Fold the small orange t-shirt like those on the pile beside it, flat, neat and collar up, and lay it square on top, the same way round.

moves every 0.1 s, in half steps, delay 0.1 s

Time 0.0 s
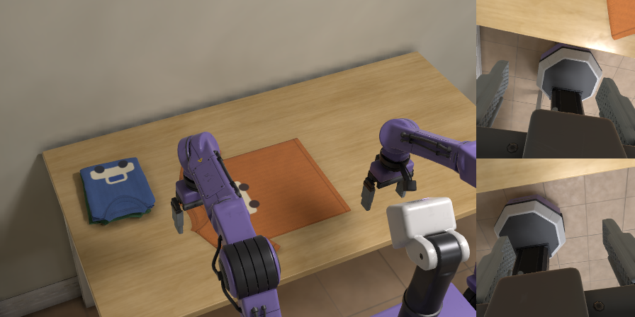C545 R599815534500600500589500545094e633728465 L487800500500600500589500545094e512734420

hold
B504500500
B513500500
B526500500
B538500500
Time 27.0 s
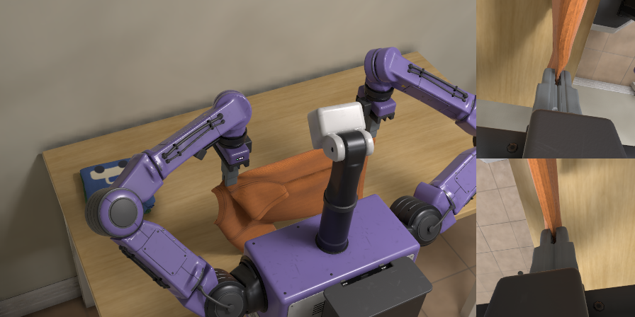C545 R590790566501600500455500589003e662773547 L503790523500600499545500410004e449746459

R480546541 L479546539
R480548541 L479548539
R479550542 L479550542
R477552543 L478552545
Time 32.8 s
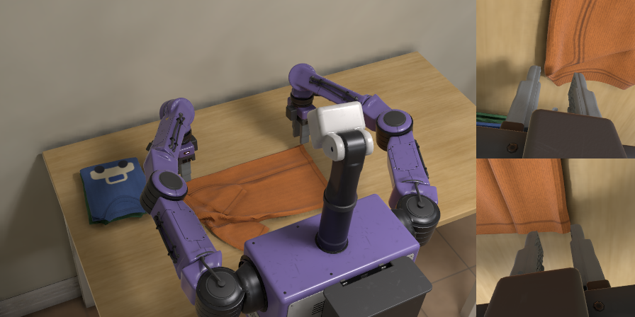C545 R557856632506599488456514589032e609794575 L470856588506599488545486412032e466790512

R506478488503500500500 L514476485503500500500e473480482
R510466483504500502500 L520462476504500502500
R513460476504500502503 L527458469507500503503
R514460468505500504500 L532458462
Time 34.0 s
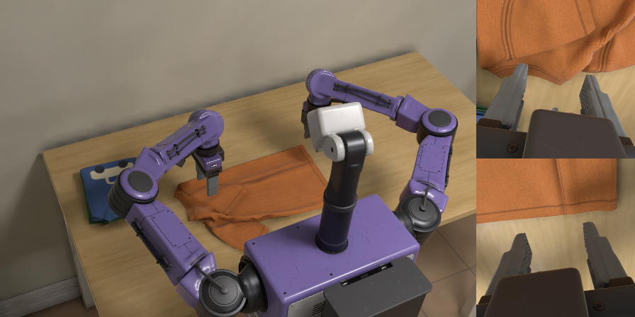C545 R566844614502600497455503589057e636788570 L489844568501600498545497411057e451774496

R538496426504500502504 L576496427503500500504e500472483
R535500428 L571500430e504474488
R531504434500500500504 L565502432500500500504e507478493
R529510440 L559510438e508484497
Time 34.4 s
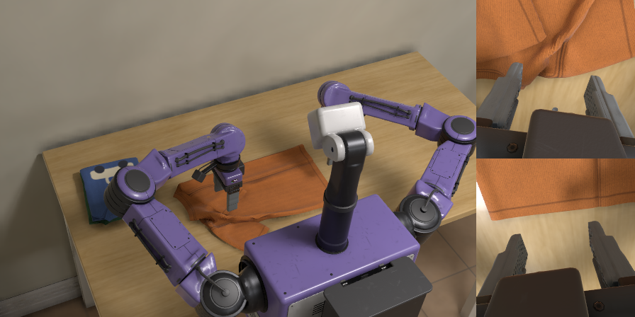C545 R572844601500600501455499590067e648789564 L502844555500600500545500411067e450768493

R529516448497500500503 L555518443e510490503
R526522454 L549524448e509494506
R523524459 L544524454499502498504e510496507
R519524464 L535522460e511498509
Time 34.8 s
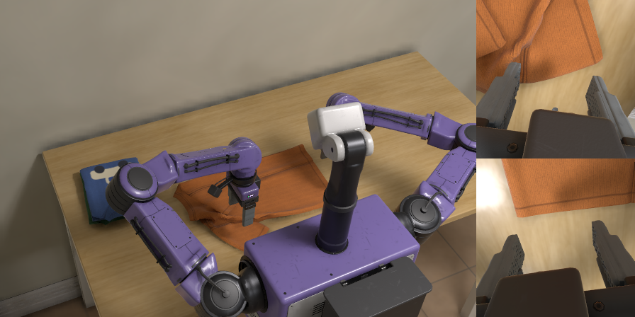C545 R577846592500600500455500590074e655790559 L512846545500600500545501411071e452766493

R516520471 L530520469e509500509
R510514483 L518512480500500500500e505500507
R504506492500500500504 L510506490
R500502497
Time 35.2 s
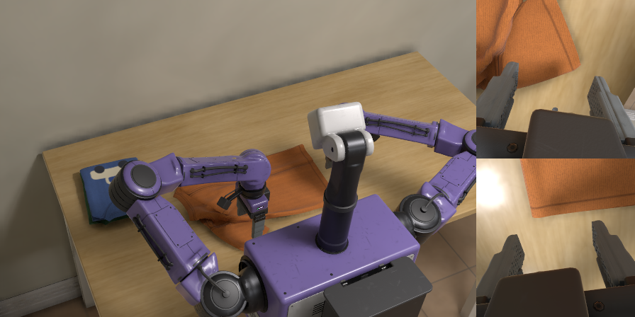C545 R580849586500600500455500590074e659792556 L518850539500600500545500410075e453765494

R499500498500500500497
hold
hold
hold
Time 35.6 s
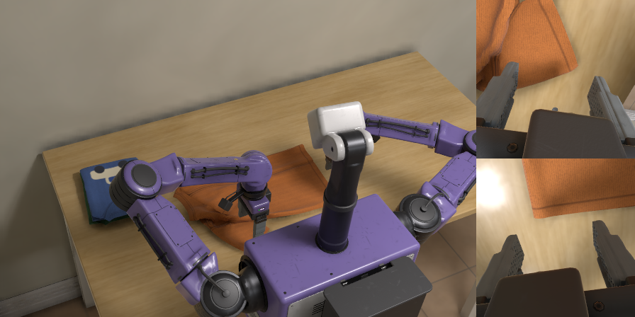C545 R580850586500600500455500590075e659792556 L518850539500600500545500411075e453765494

hold
R500508497500500500493 L500510497500500500493
R499518496500500500485 L501518494500500500487
R499530491 L501530492
R497536490500500500493 L502534489500500500493
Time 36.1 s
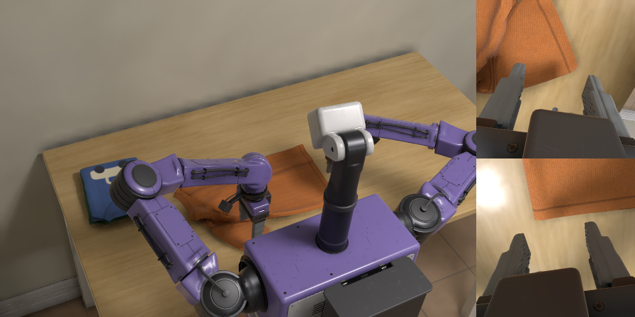C545 R580852586500600500456500590060e659792556 L518852539500600500545500411062e453766494

R498540487 L504540488
R498542487500500500493 L502542486500500500493e501522512
R498544487 L504542488
R498542487500500500492 L502540489500500500494
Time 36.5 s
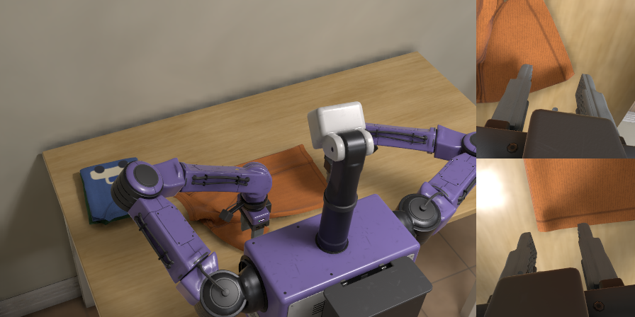C545 R580859584500600500456500590046e659794556 L519859536500600500545500410048e454768496

R497534490 L503536490
R497528490 L502530489
R498520494 L503522493
R499516496 L500516497
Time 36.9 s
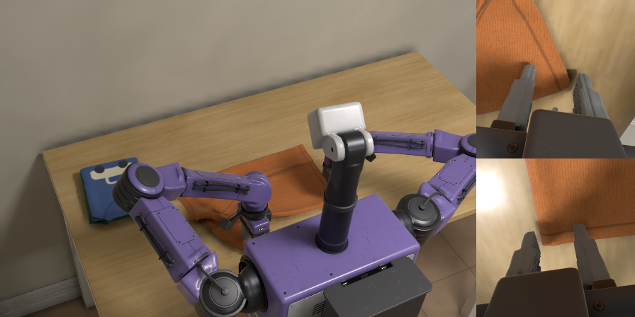C545 R579865582500600500455500590038e658795557 L519865535500600500545500410042e454771498

R500514500 L500514500
R500512500 L500512500
R500512500 L500512500
R500510500500500500496 L500510500500500500495
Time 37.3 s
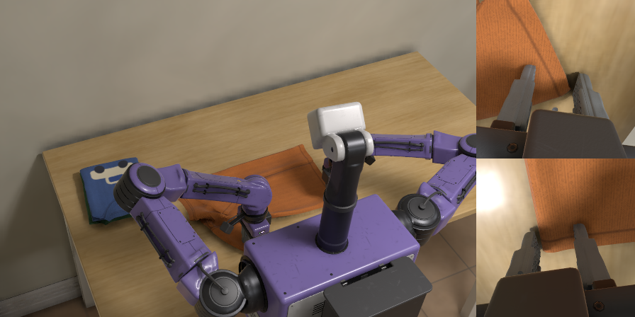C545 R579867582500600500456500590038e658796557 L519867535500600500545500410042e454772499

R498506501
R498504504500500500494 L499504498500500500489
hold
R498504504500500500495 L499504498499500498494
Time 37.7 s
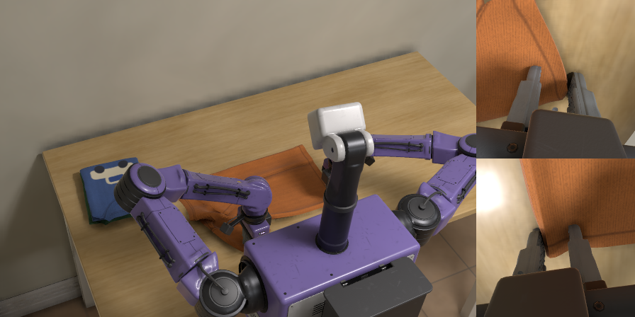C545 R579868582500600500456500590028e658796557 L519868535500600500545501411031e455773499

R496504505
R496504505499500498496 L500504500497500500495
R497504507
R497504507499500498495 L500504500498500501494
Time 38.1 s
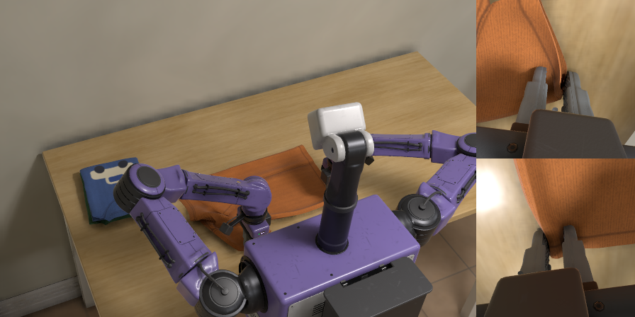C545 R579868583500600501456500590018e657796558 L519868535500600500545500410021e454773499

hold
R499504506498500501497 L499504498500500500495
R497504507
R497504507500500500497 L499504498499500498497
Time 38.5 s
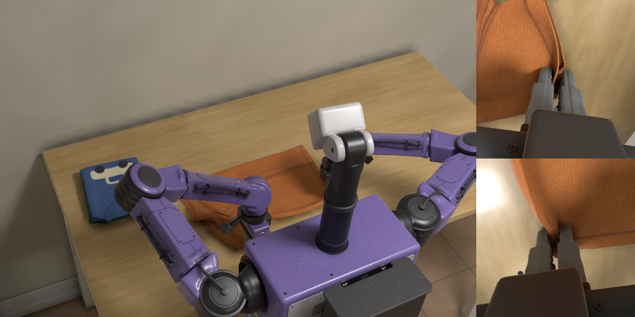C545 R578868584500600500456500590010e656796558 L519868535500600501545501411010e455773499

R496504505e498506504
R496504505e497508502 L500504500497500500495e497510502
R496504505
R497504507
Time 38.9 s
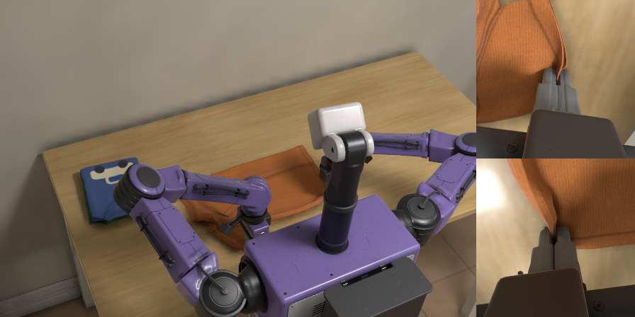C545 R578868584500600501456500590006e656796559 L519868535500600500545500410003e454773499

L500504500500500500500
hold
hold
hold
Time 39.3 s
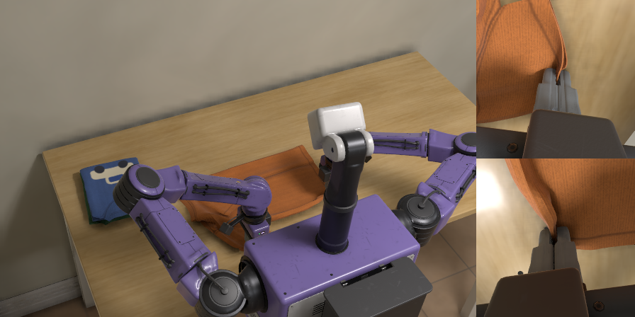C545 R578868585500600501456500590006e656797559 L519868535500600500545500411003e454774499

R500500500 L500496497
R502496499 L503486493
R502492499 L504474492
R502486499500500500495 L503464490
R500482497 L501458492
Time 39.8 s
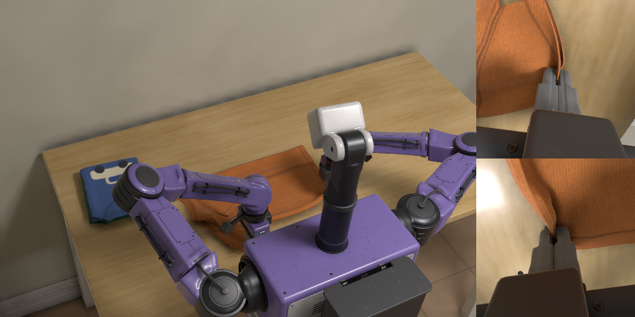C545 R578867585501600500456500590005e656796559 L519865534500600500545500411003e454772498

R500480497 L501452494
R499478498 L500448500e494478482
R500476500 L496444505e493480480
R500474503 L493442510e493480480
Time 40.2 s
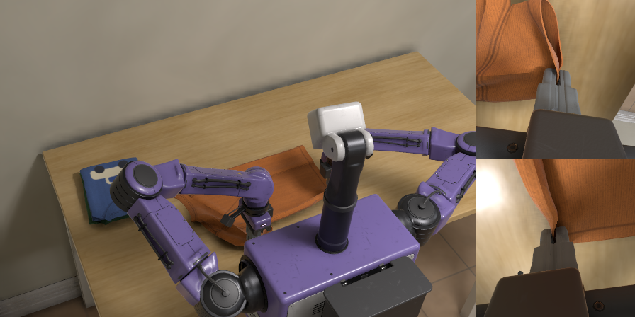C545 R578863585500600501456500590003e656796559 L520857533500600500545500410003e454767495

R498474504 L490438517e495476479
R497474507 L488438521e499478481
R496474505 L486440525e500480483
R496474508 L485444528e500484486
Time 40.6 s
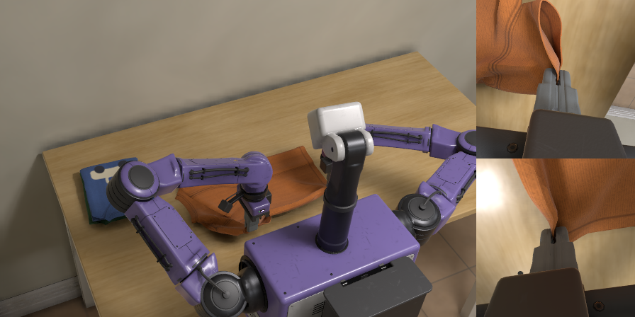C545 R578859585500600500456500590003e656794558 L518846536500600500545500411003e452764492

R496474508 L485446530e502484489
R495476511 L485450530e503488493
R495478511 L483454534
R494480512 L483458534
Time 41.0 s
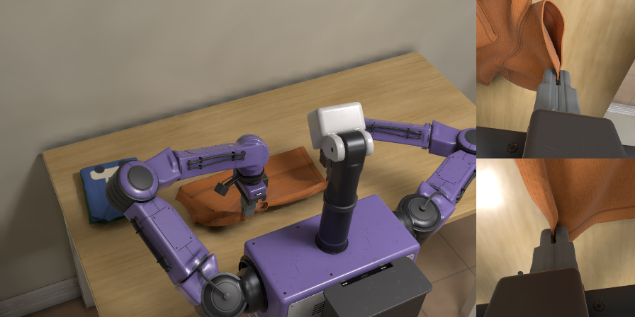C545 R577854587500600500456500590003e656793559 L515837541500600500545500411003e453761489

R493482510 L481462536
R494484509 L484468533
R494486509 L486472532
R496488508 L487478526
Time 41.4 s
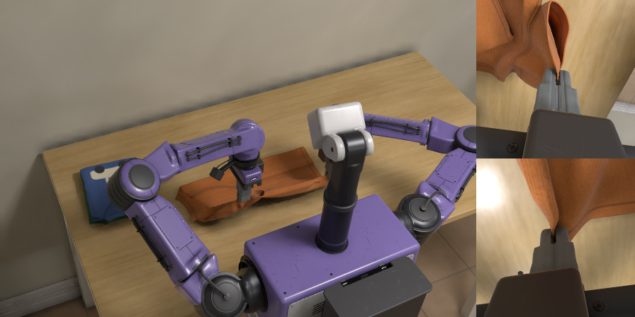C545 R576851589501600500456500590003e654792560 L512830547500600500545500411003e453759489

R496490508 L487482524
hold
R500496503 L496494508
hold
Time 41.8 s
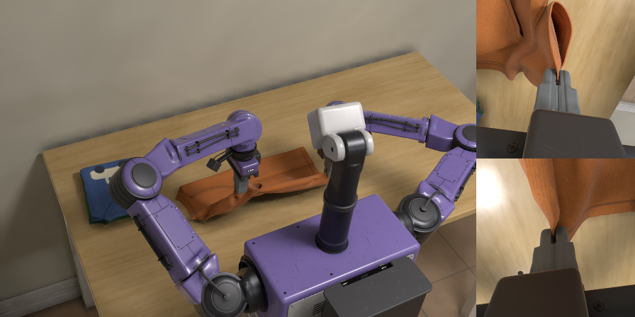C545 R575850590501600500456500590003e654791560 L510827551500600500545500411003e454759490

hold
hold
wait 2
R498506501497500500500 L498508504
R498512504493500497500 L494514509
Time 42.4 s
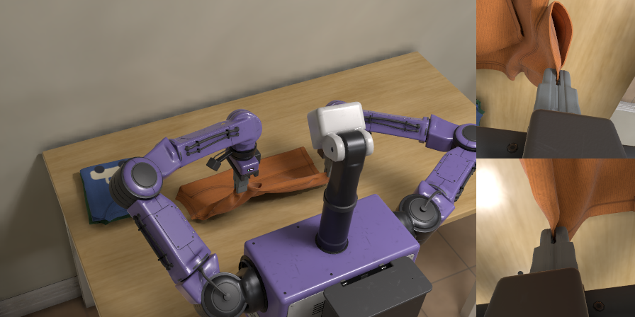C545 R575850590500600500456500590003e654791560 L510827551500600500545500411003e455759490

R496518505489500495500 L490522514499500498500e496520512
R497518507489500495500 L490524517e496522515
R496520508488500494500 L489526520497500500500e497524517
R496520508488500494500 L487526524497500500500e503520518
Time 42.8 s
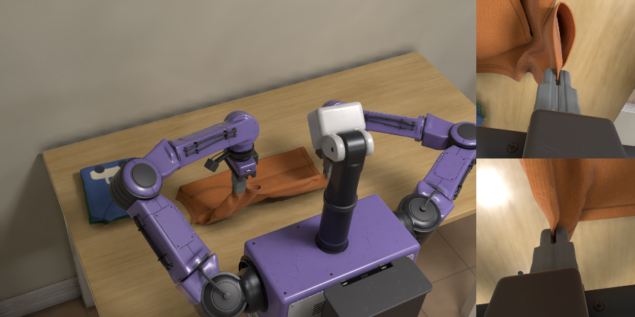C545 R575853591503600495456506589003e651791562 L509831554500600499545499411003e454761491

R495520506485500493500 L487528526497500500500e504522519
R494516509484500492500 L485528530496500498500
R495512511481500491500 L484526533
R495510511480500489500 L481526536496500498500
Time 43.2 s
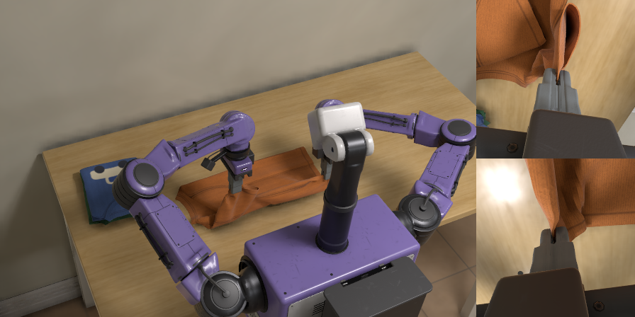C545 R574856592507599486456516588003e647791565 L507836558501600497545497411003e455765495

R495510511480500489500 L479524539495500496500
R494508512477500489500 L479524542495500496500
R494508512477500489500 L478524545495500496500
R494506512477500489500 L478526545495500496500
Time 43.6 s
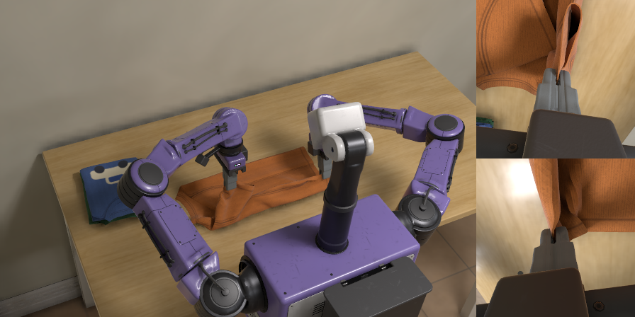C545 R573857594513595473458530585003e639791569 L503840565503600493545493411003e456769499

R494508512477500489500 L478526545493500497500
R494506512477500489500 L480530541492500496500e519540531
R494508512479500488500 L479532539492500496500e519544531
R494506512479498488500 L479536537492500496500
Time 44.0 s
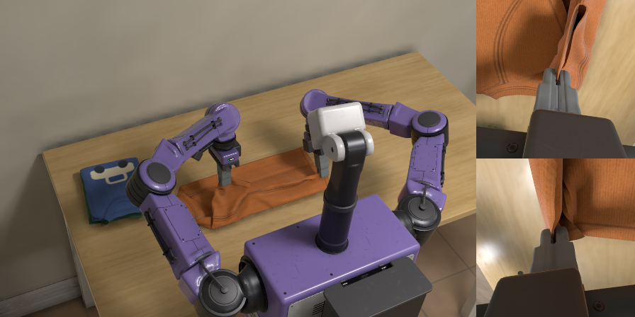C545 R572859597520590460460544580003e630791572 L499845573505599489544488411003e460775504

R495508511480498489500 L483536534492500496500
R496508508480500489500 L485536530493500497500
R497508507481500491500 L487536526493500497500
R496508505481500491500 L489536525493500497500
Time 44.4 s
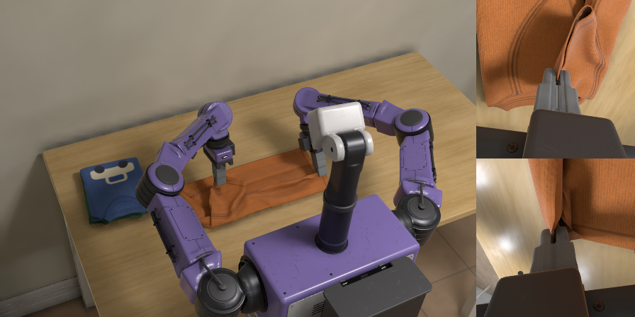C545 R571860598526583450463556574003e621792574 L496851579508598484544482412003e464782509

R496508505484500492500 L489536523495500496500
R496508505484500492500 L489536520495500496500
R498508504487500492500 L492534516495500496500
R498506504488500494500 L492530513495500496500
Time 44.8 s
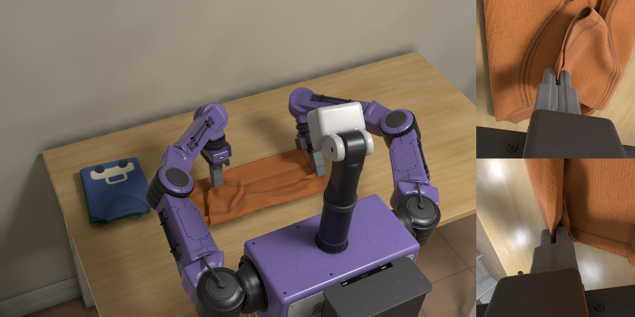C545 R570862599529576442466565568003e612794575 L494857583510597480543478413003e469788513

R500506503491500494500 L494528512496500498500
R500506503492500496500 L495524511496500498500
L497516507
R500502500
